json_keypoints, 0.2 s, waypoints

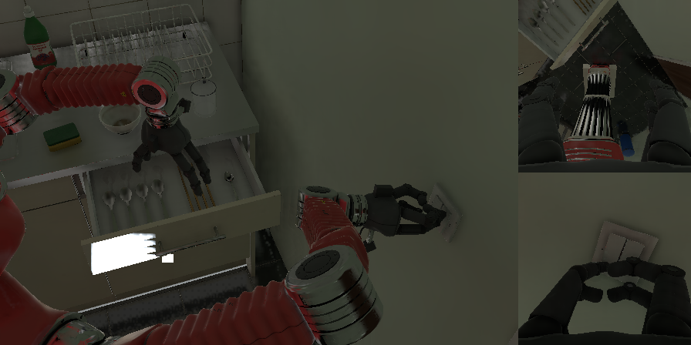R 570 -591 498, 49 -86 -14, 79 51 -34, 0, tips 0 1 147, 18 11 109, -18 11 108, -18 -11 108. L 466 -63 461, 0 0 -100, 0 -100 0, 126, tips 18 74 147, 18 -74 147, -18 -74 147, -18 74 147. Camera -183 -583 1329, 61 30 -73, 44 -90 0
{"right": {"points": [510.6, -488.0, 514.9, 561.9, -596.1, 501.3, 577.7, -585.9, 494.5], "thumb": [0.1, 0.6, 146.7], "index": [18.4, 11.0, 108.5], "middle": [-18.4, 11.0, 108.2], "ring": [-18.4, -11.0, 108.2]}, "left": {"points": [466.1, -63.3, 581.2, 466.0, -136.4, 461.2, 466.1, 9.7, 461.1], "thumb": [18.4, 74.0, 146.6], "index": [18.4, -74.1, 146.5], "middle": [-18.4, -74.1, 146.5], "ring": [-18.4, 74.1, 146.5]}}

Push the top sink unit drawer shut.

{"right": {"points": [514.0, -491.1, 514.7, 565.4, -599.2, 501.3, 581.2, -589.0, 494.5], "thumb": [0.0, -0.1, 146.3], "index": [18.4, 10.6, 108.1], "middle": [-18.4, 11.5, 108.0], "ring": [-18.4, -11.5, 108.0]}, "left": {"points": [467.2, -64.2, 580.6, 467.1, -137.2, 460.6, 467.2, 8.9, 460.6]}}
